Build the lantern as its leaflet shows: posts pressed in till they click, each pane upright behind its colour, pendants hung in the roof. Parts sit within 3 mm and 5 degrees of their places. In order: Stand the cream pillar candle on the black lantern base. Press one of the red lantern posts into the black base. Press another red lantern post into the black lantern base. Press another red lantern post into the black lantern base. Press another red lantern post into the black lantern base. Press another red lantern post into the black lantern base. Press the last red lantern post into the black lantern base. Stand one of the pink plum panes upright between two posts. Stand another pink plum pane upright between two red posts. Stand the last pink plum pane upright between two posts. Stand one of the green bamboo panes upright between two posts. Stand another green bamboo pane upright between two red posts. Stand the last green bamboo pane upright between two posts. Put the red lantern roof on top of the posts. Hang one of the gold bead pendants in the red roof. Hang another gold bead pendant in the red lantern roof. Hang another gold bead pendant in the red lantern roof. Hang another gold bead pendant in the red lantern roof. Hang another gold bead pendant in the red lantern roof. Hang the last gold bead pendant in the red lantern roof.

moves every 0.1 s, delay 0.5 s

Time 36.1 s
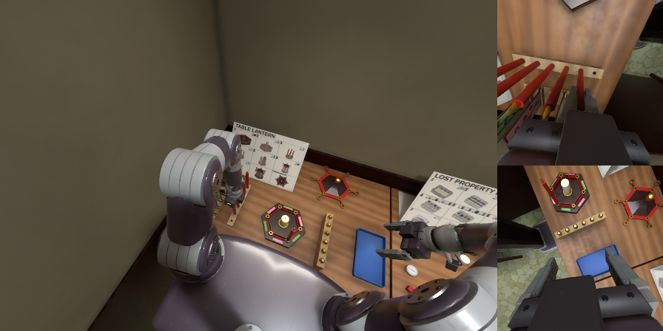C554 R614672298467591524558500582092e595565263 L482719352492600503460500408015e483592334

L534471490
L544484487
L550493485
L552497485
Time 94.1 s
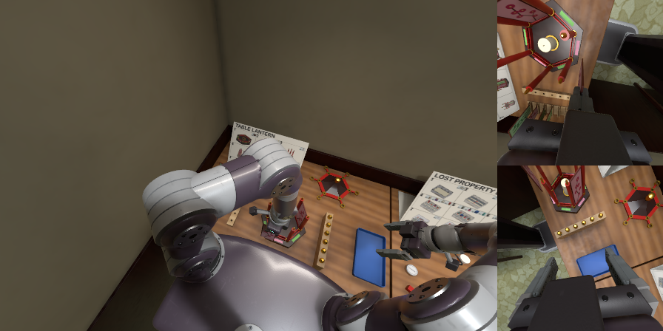C554 R614672298467591524558499582092e596565264 L526697315491600504462500408003e511574303

L502501501
hold
hold
L502500504500500500509
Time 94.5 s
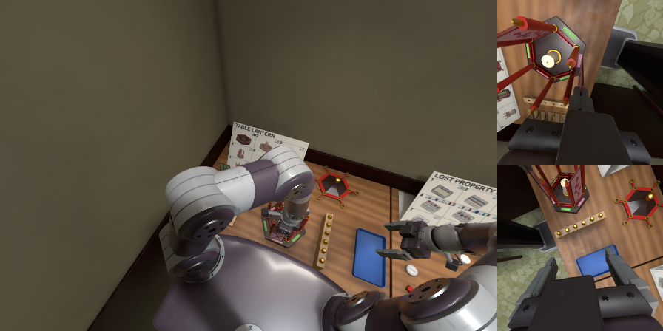C554 R614672298467591524558500582092e595565264 L534702317492600503462500408003e517579304

L505501508
L506502508
L504504505
L502505502
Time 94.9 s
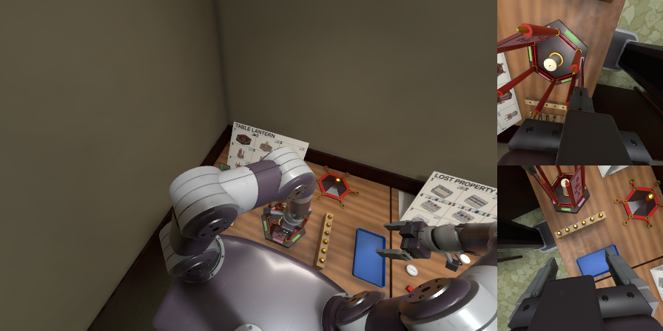C554 R614672298467591524558500582092e596565264 L535702317492600503462500408003e518580304

L499505500
L499508500
L498511500
L498510500
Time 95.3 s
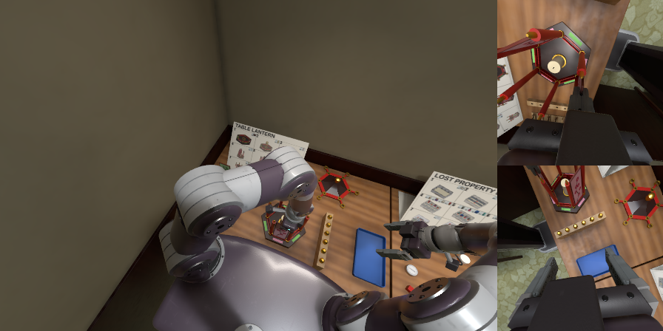C554 R614672298467591524558500582092e595565264 L537703320492600503462500407003e518581306

L498507499
hold
hold
hold
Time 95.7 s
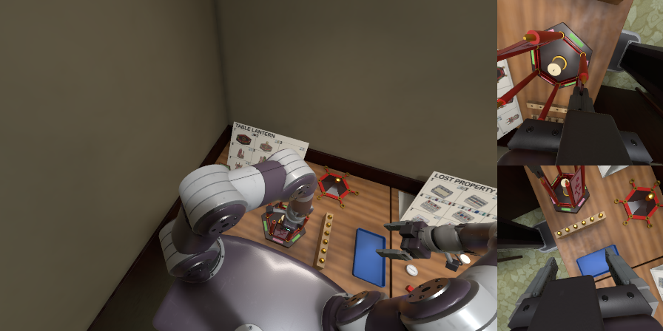C554 R614672298467591524558499582092e596565264 L538707321492600503462500408004e520584307

hold
L499501500500500500515
L498501500500500500506
hold
